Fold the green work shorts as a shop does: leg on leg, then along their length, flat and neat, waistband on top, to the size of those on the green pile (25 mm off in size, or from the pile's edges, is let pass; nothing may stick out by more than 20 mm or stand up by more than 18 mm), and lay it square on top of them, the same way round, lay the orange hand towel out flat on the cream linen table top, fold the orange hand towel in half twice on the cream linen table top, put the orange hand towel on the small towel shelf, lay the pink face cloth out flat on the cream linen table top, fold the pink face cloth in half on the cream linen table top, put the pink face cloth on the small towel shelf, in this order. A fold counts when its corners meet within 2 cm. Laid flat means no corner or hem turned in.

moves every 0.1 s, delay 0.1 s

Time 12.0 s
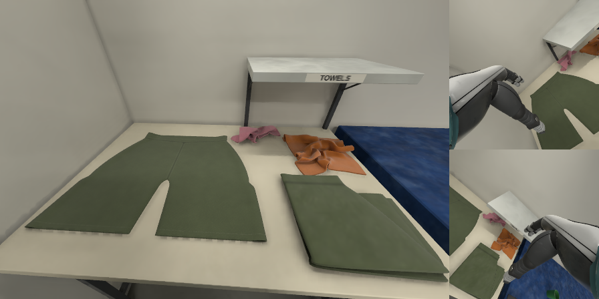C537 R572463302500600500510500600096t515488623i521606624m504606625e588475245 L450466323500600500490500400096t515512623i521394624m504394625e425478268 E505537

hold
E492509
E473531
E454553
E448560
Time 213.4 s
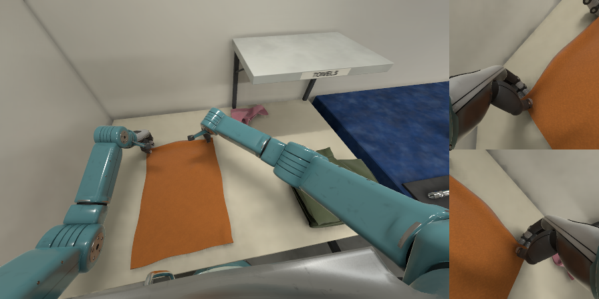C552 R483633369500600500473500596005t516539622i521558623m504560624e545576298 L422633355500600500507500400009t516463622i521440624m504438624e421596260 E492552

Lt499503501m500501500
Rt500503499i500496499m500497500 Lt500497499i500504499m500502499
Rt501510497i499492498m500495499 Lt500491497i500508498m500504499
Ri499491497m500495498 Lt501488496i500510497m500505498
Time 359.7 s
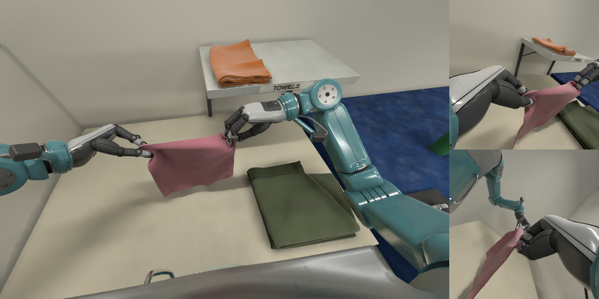C552 R507574316440579490422439486000t514544623i522556625m504550623e589590280 L453574309583555502503500400000t515461626i522449626m504449626e376571225 E492552

hold
hold
hold
hold
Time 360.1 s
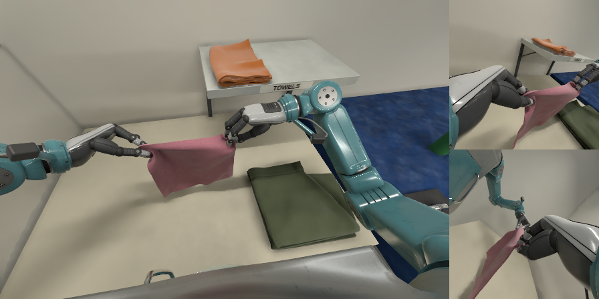C552 R507574316439579490422439487000t514544623i522556625m504550623e589590280 L453574309583555502502500400000t515461626i522449626m504449626e375571225 E492552

hold
hold
hold
hold
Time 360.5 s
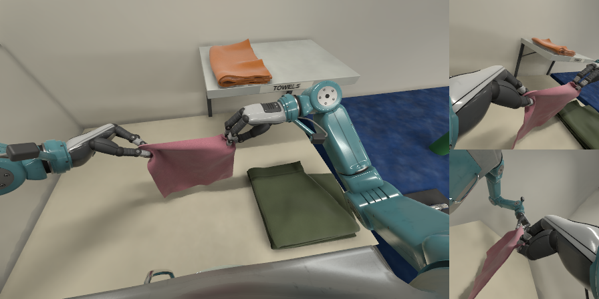C552 R507574316439579490422439487000t514544623i522556625m504550623e589590280 L453574309583555502503500400000t515461626i522449626m504449626e376571225 E492552

hold
B495500500
B483500500
B470500500
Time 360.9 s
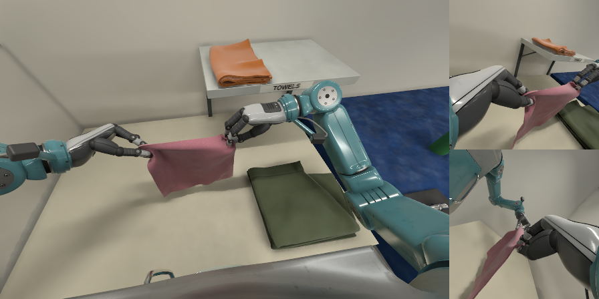C552 R507574316439579490422439487000t514544623i522556625m504550623e589590279 L453574309583555502503500400000t515461626i522449626m504449626e376571224 E492552

B463500499
R501499498 B468500499
B482500500
hold
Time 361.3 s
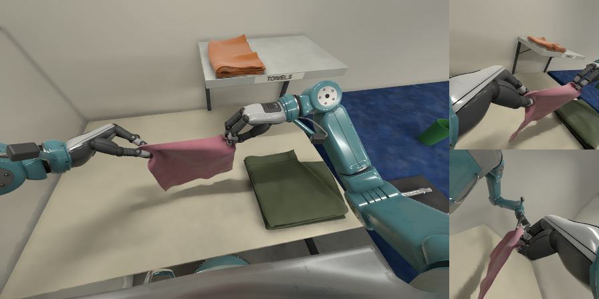C552 R507574316439579490422439486000t514544623i522556625m504550623e589590279 L453574309583555502502501400000t515461626i522449626m504449626e376571224 E492552

hold
hold
hold
hold
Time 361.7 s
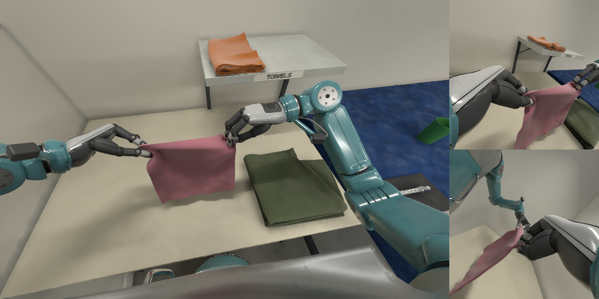C552 R507574316439579490422439487000t514544623i522556625m504550623e589590280 L453574309583555502503500400000t515461626i522449626m504449626e376571225 E492552

hold
hold
hold
hold
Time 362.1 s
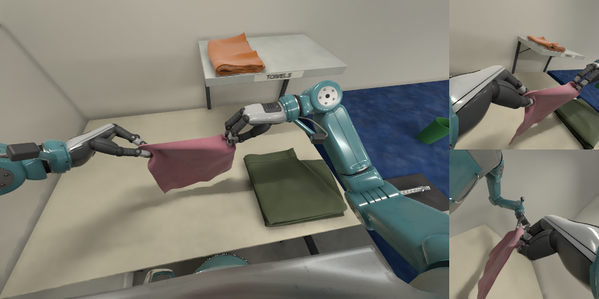C552 R507574316439579490422439487000t514544623i522556625m504550623e589590280 L453574309583555502503500400000t515461626i522449626m504449626e376571225 E492552

R500504500 L500504500500500501500
R500509500500501500500 L500508500500500502500
R499514501 L500513501500500503500
R499517501500502500500 L500516502500500504500
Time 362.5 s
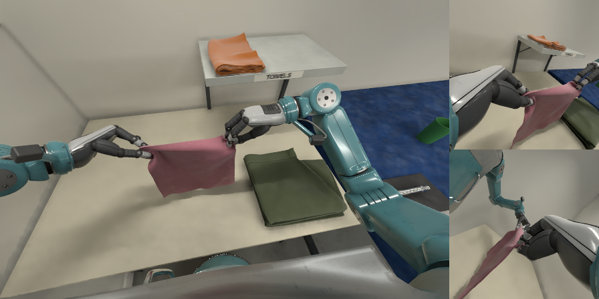C552 R507576316439579490422439487000t514544623i522556625m504550623e589591279 L453576309582557502503500400000t515461626i522449626m504449626e376571225 E492552

R498520502500503500500 L500519502499500505500
R498521502500503500500 L500519503499501506500
R498520505500504500500 L500519505499502507500
R497519507500504500500 L499518508499502508500
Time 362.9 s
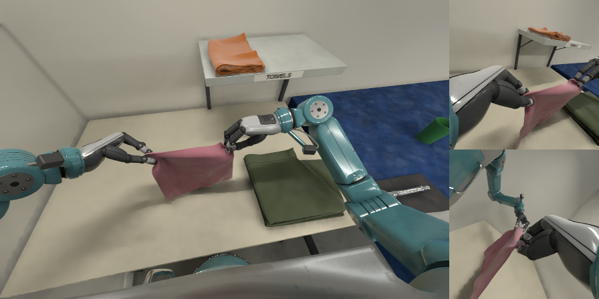C552 R506584317439579492422438490000t514544623i522555625m504550623e589594275 L453584310578562501502500400000t515461626i522449626m504449626e377573226 E492552

R496519510500504500500 L497518511499502509500
R495518512500504500500 L496517513499502508500
R495517515500504500500 L496516516499502508500
R495517517500504500500 L496516517499502508500
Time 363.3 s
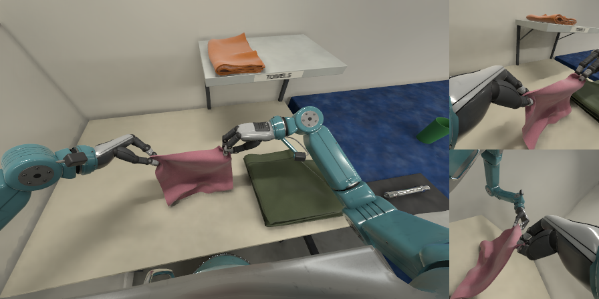C552 R505592321438579496422438494000t514544623i522555625m504550623e587596272 L452592314570571498499498400000t515461626i522449626m504449626e379576231 E492552

R495515517500504500500 L495514518499502508500
R495512516500504499500 L495511517499501507500
R496508514501503499500 L495508514499501506500
R497506510501502500500 L497506510499501504500
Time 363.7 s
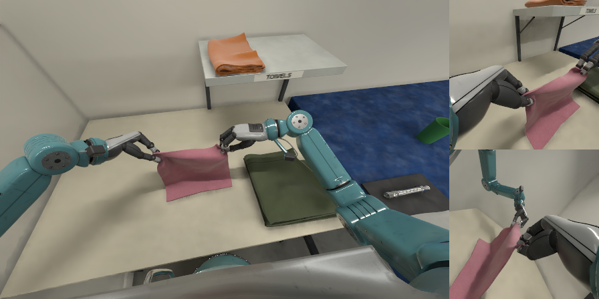C552 R503598327438579498421438499000t514544623i522555625m504550623e584597273 L450598320563578495497497400000t515461626i522449626m504449626e382578238 E492552

R499503505 L499503506500500502500
R500501502500501500500
hold
hold
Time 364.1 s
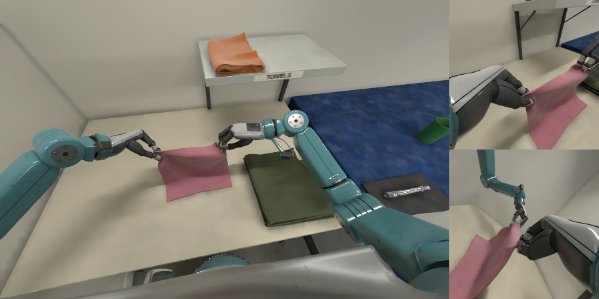C552 R502600331438579501421438500000t514544623i522555625m504550623e583597274 L449600324559581494496496400000t515461626i522449626m504449626e383578241 E492552

L499500500
hold
hold
hold
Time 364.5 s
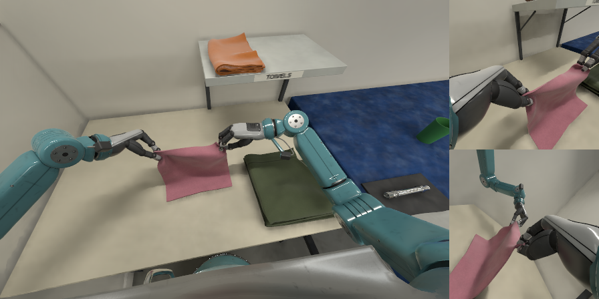C552 R502600331439579501421439500000t514544623i522555625m504550623e583597274 L449600324559581494496496400000t515461626i522449626m504449626e383578241 E492552

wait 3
R499502503 L500502502500500501500
R498505506 L499505505499500503500
R498509509500501499500 L499508508499499505500
R497511511500502499500 L498511511499499506500
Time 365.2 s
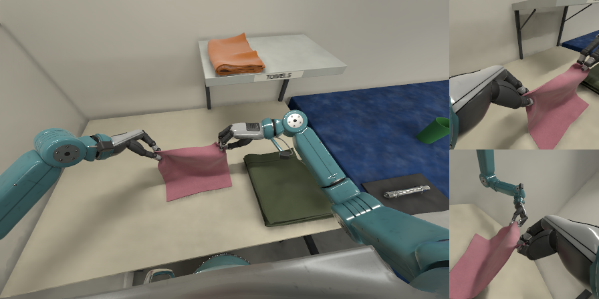C552 R502601332439579501421439501000t514544623i522555625m504550623e582597275 L448601325557582494496495400000t515461626i522449626m504449626e384579242 E492552

R497513513500502499500 L498513512499499507500
R496515515500502499500 L498514514499499508500
R496516515500502498500 L498515514498499508500
R496515515 L498514515498499508500
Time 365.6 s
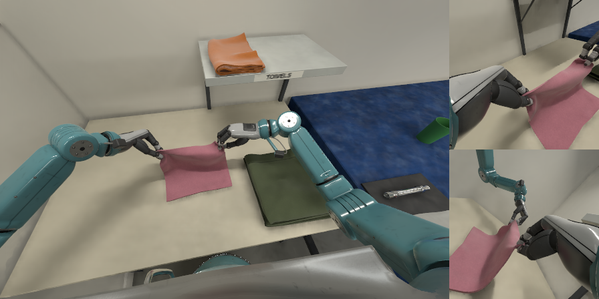C552 R500607338440580502420440503000t514544623i522555625m504550623e579596277 L447607330549587494498494400000t515461626i522449626m504449626e387580247 E492552

R497515515500502498500 L498514515499499508500
R497515516 L498515514499499508500
R497515516500502499500 L498515514499498508500
R496514516500502498500 L498514515499498508500
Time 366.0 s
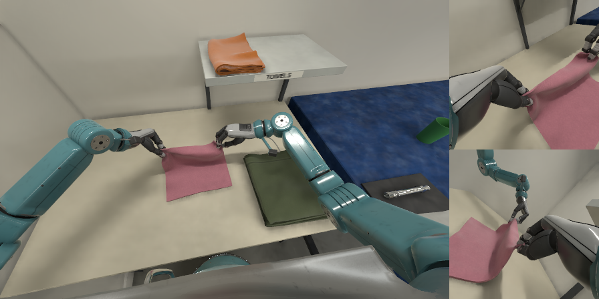C552 R499613344442581503419442505000t514544623i522555625m504550623e574595281 L446613336538592492501491400000t515461626i522449626m504449626e392581254 E492552

R496515515501502497500 L498515515498499507500
R496515515502502497500 L497515515498499507500
R496515515502502497500 L497515515497498506500
R496514516502502497500 L497515516497498506500
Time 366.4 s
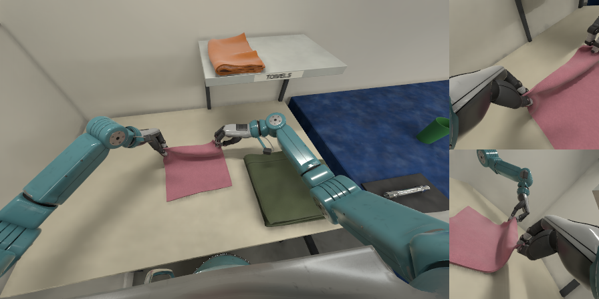C552 R497620351444583505417444506000t514544623i522555625m504550623e570593285 L445620343528595490504488401000t515461626i522449626m504449626e397581260 E492552

R496514516501501497500 L497515516497498506500
R496515516501501496500 L497515516498498506500
R496515515502502496500 L497515515497498506500
R497515515503502496500 L497515514497498507500
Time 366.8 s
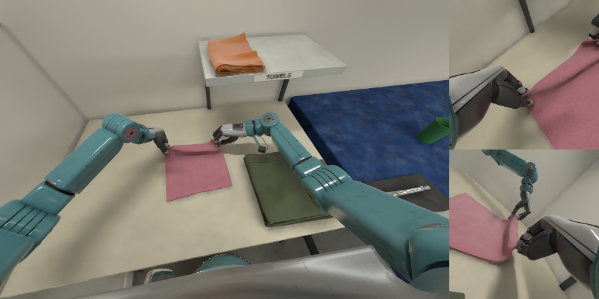C552 R496626358448585508415448507000t514544623i522555625m504550623e564588290 L443626350521597486508485402000t515461626i522449626m504449626e403581266 E492552

R497514513502502496500 L498514513497497506500
R497512512502502495500 L498513512497497505500
R496510509502502496500 L499509509498498504500
R498507506502501497500 L499507506499499503500
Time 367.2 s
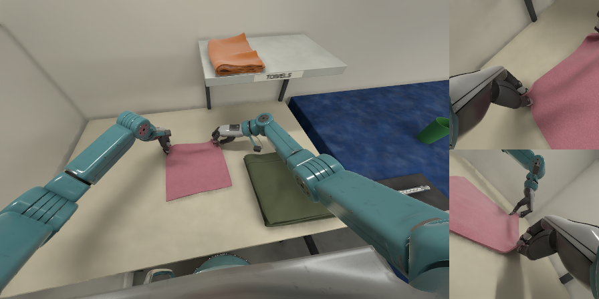C552 R495632364454588512412453507000t514544623i522555625m504550623e558583295 L442633355513597482513480403000t514461626i522449626m504449626e410580273 E492552

R499504503 L499503504499499502500
hold
L500500500
hold
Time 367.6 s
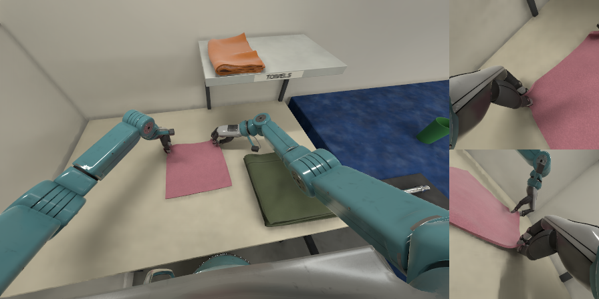C552 R494634366456589514411455507000t514544623i522555625m504550623e556581296 L441634357510598480515479403000t514461626i522449626m504449626e412579275 E492552

hold
R501500500499501499500t502507497i499492497m500502500 L500500500501500501500t502484494i499510496m500503497
R501500500499502497500t501496500i499500499m500508501 L500500501502500502500t501498497i500496500m500495498
R502500499499504495500t501488502i499506500m500512502 L500500502504500503500t501507499i499491500m500490499
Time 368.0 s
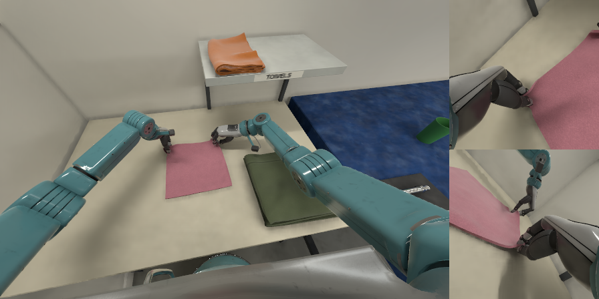C552 R494634366457589514411456509000t514544623i522556625m504551623e556582296 L441634357509598481515480403000t515461626i522449626m504448626e412579275 E492552

R503500498499505494500t501487502i499507500 L500500502505500503500t501507499i499490499m500489500
R503499498499505493500t501489501i499507500m500507501 L500501502506500504500t501508500i499486499m500492501
R502500499499506493500t500495501m500504501 L500500503506500504500t500504500i500492499m500497500
R501500499499505495500t500497501i500502500m500503501 L500500502504500503500t500501500i500498500
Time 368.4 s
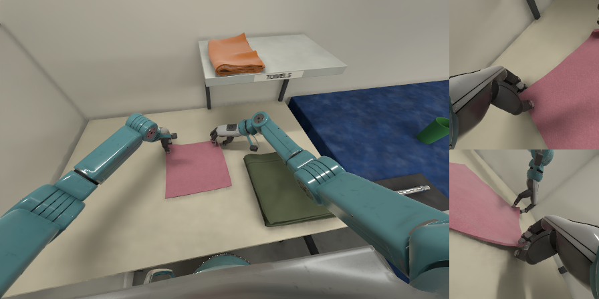C552 R496634365467593515408465516015t515532624i521563625m504562625e560585293 L441635358504599489516489402017t515469624i521437625m504437625e412581273 E492552

R502500499499503497500t501498501 L500500501503500502500
R501500499500501498500t501497500
Ri500499500
Ri500498500m500499500
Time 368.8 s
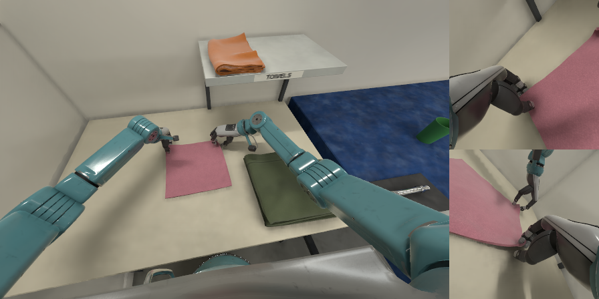C552 R496634365472595516407469520018t515531624i521565625m504564626e562587292 L441634359502600493516493402017t515469624i521438625m504437625e411581272 E492552

hold
Rt500494501i500502500m500504500 L500500501t500503500i500497500m500497500
R501500500499501499500t500489501i500507500m500509500 Lt500508500i500492500m500492500
R501501500499502498500t500488500i500508499m500510499 L500500502501500501500
R502502499499504496500t500489500i500507499m501508500 L499500503t500505500
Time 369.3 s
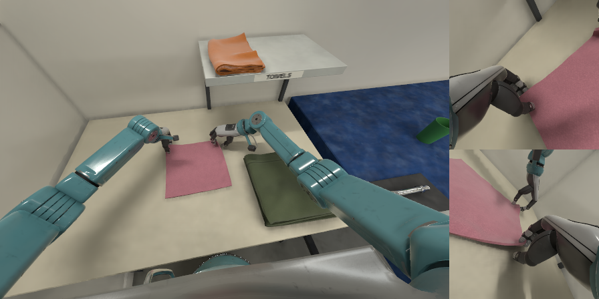C552 R496634365473595515407470521027t515526624i521569626m504569625e562587292 L441634359501600493516493402026t515474624i521433625m504432625e412581273 E492552

R503502498498506494500m501505500 L499500504501500500500
R503502499498506493500t501493500 L500500504502500500500
R503502499498506493500i499500500m500501500 L500500504
R502501499499505495500i500498500m500499500 L500500503501500500500
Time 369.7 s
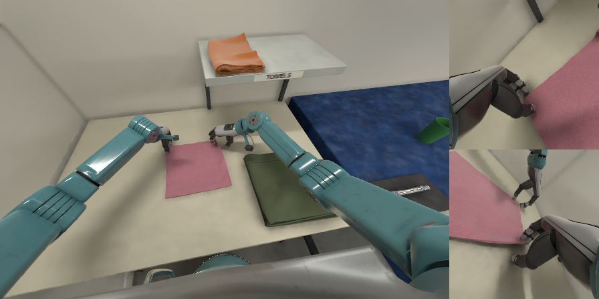C552 R498634364482597515407479528038t515521624i521574625m505575625e563587291 L440634361501600495516495401032t515477624i521430625m504429625e412581273 E492552

R501501499499504497500t500497501m500498500 L499500502501500500500
Rt500499501i500497500m500498500
Rt500500501m500498500
Ri500498501m499498501
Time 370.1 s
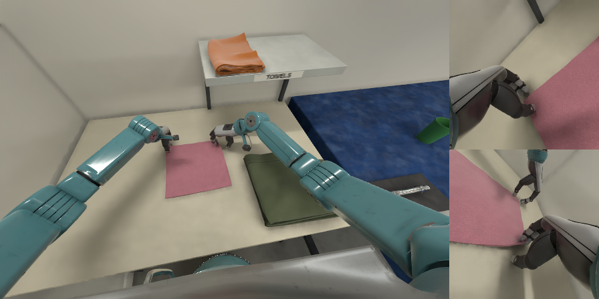C552 R498634364487598514407483533037t515519624i521572625m505573625e564587291 L440634361501600496516496401032t515477624i521430625m504429625e412581273 E492552

Rt501501501i500498501
Rm500498500
R500501500t500502501
Rt500499500i500502500m500503500 Lt500503500i500497500m500497500
R501501502500502500500t500498500i499505500m500505500 L500499500501499500500t500506500i500494500m500494500
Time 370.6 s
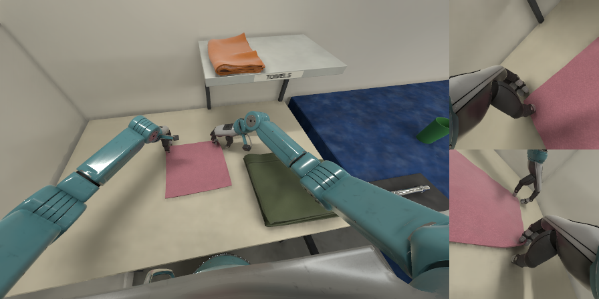C552 R498634364487598514407483533034t515521625i521570626m504570625e564587291 L440635361501600496516496401032t515477624i521430625m504429625e412581273 E492552

R503501505499504499500t500497499i499505499m500505500 L500497500
R504501507498506499500i499504499 L500495500502499501500
R505500509497508499500i500502499 L501492500
R505499511497510499500m500501500 L501491498502499500500
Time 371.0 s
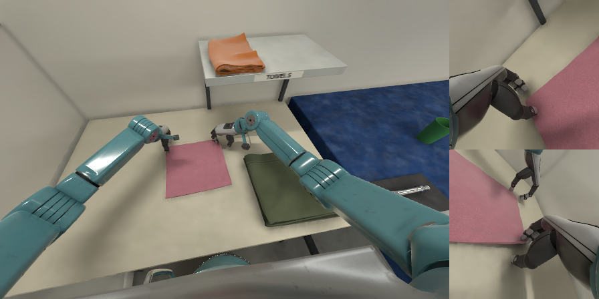C552 R500635366489599512410485540041t516519624i521575625m504576625e564587292 L440633361500600498517498402043t515482624i521424625m504424625e412581273 E492552

R504498513497511499500 L500488498502499500500
R503497512498512500500t500501500 L499488497
R503496510499513500500i500499500m501499499 L500487498
R502495507499513500500 L501490498
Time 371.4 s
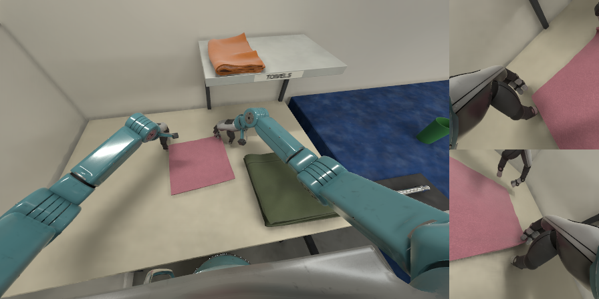C552 R502634371492599510418488555042t515518624i521576625m504576625e562585293 L440628360500600500518500402044t515482624i521424625m504423625e410581272 E492552

R500495503499513500500i500499501 L501493499
R498494500499512500500i500499501m500499500 L500495499
R497494499499512500500 L500496498
R496493499499513500500m500499500 L500497498500499500500
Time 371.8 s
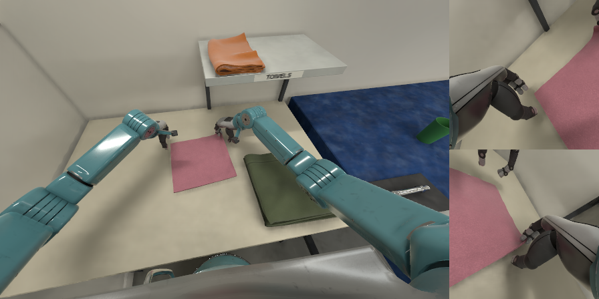C552 R502631372494599509429489570040t515519624i521575626m504575625e561587292 L440625360500600500518500402044t515482624i521424625m504423625e409580272 E492552

R495492499498513500500m500499500 L500498499
R494491498498512500500e495500500 L500498499
R493491498499512500500m500499501 L500498499
R492491497499511499500
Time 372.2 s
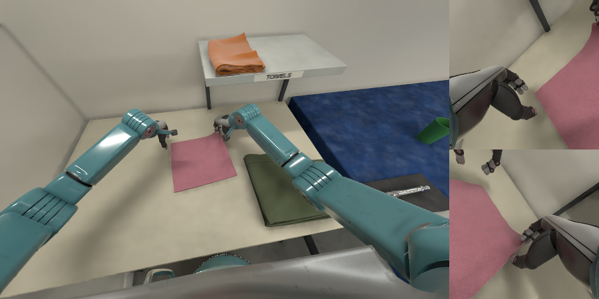C552 R499628371495600508444491582040t515519624i521574626m504575625e559588291 L441624359500600500519500402044t515482624i521424625m504423625e409580272 E492552

R491492496498510499500
R493493497499508500500m500499500 L500500500500499500500
R495494498499506500500i500501499
hold
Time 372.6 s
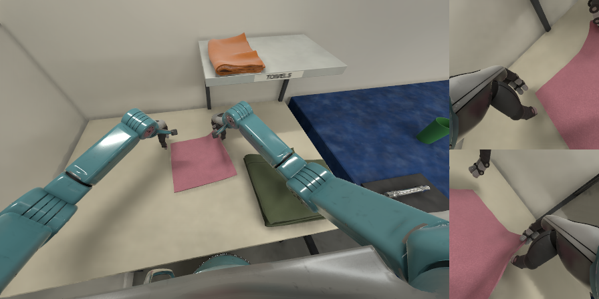C552 R496625370497600507456493589040t515519624i521574626m504574626e555588290 L440624359500600500520500402044t515482624i521424625m504423625e409580271 E492552

R499499500
Rm500499499
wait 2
R501501500500498500500i500501501
R502503501501496500500
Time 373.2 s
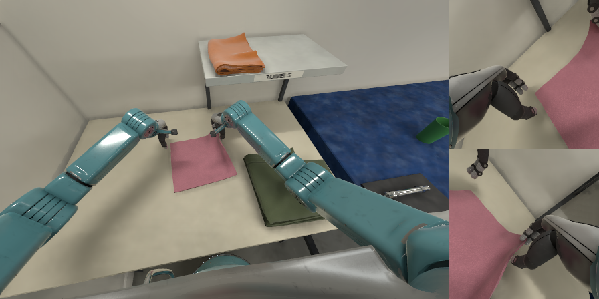C552 R496624370497600506456493590039t515519624i521574625m504574625e554588290 L440624359500600500520500402044t515482624i521424625m504423625e409580272 E492552

R503505503501493500500
R504507504500490501500
R505507505501489501500m500501500
R506507505501488501500
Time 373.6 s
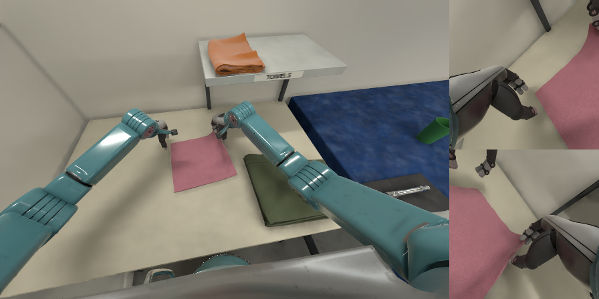C552 R497626371496600506446492584040t515519624i521575626m504574625e556587291 L441624359500600500520500402044t515482624i521424625m504423625e409580272 E492552

R506508505501487501500
R506508506501487501500
R505508505501489501500i500499500
R504506504501490501500
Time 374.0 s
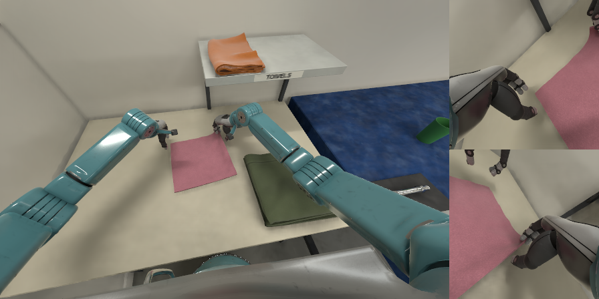C552 R499630373494600507433491574040t515519624i521575626m504574625e559585293 L440624359500600500520500402044t515482624i521424625m504423625e409580272 E492552

R504505503500492500500m500501501
R503503502500494500500
R501502501
hold
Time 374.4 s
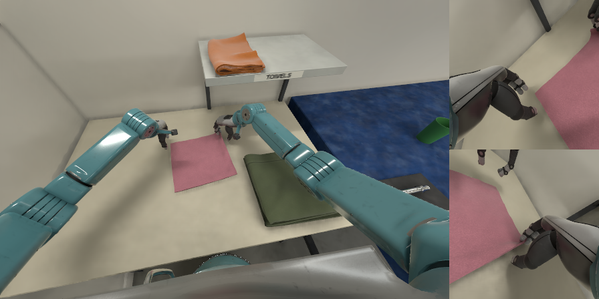C552 R501632374492599507424490565040t515519624i521575626m504575626e560583295 L440624359500600500520500402044t515482624i521424625m504423625e409580271 E492552

R500500500i500499499
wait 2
Ri500510500m500494500
hold
Ri499510500m500494500
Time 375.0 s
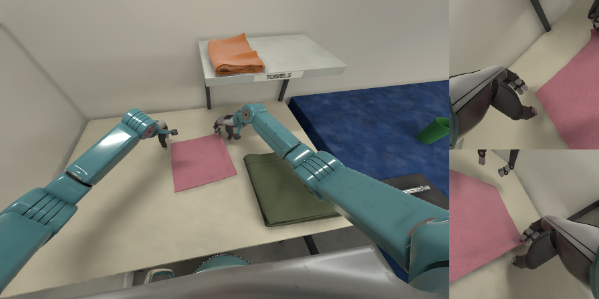C552 R501632374492599507424490565040t515519624i521576625m504574626e559583295 L440624359500600500520500402044t515482624i521424625m504423625e409580272 E492552

Ri500509500m500494500
Rm500494499
Ri500505500
Ri500504500
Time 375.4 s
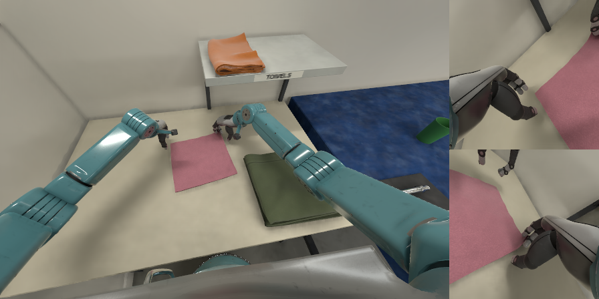C552 R501632374492599507424490565043t515519624i521588625m504566626e560583295 L440624359500600500520500402044t515482624i521424625m504423625e409580272 E492552

hold
Ri500503500
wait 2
R503500501
R507500502
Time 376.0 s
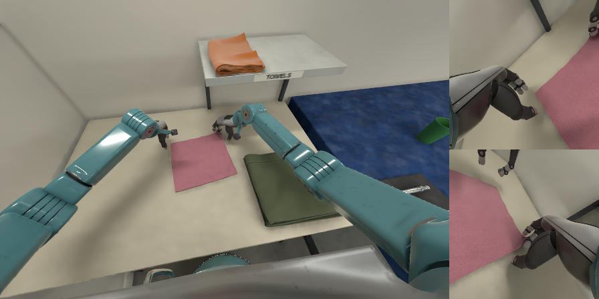C552 R501632374492599507424490565044t515519624i521593625m504563625e560583295 L440624359500600500520500402044t515482624i521424625m504423625e409580272 E492552

R510500503
R511500503
R511500503
R509500503
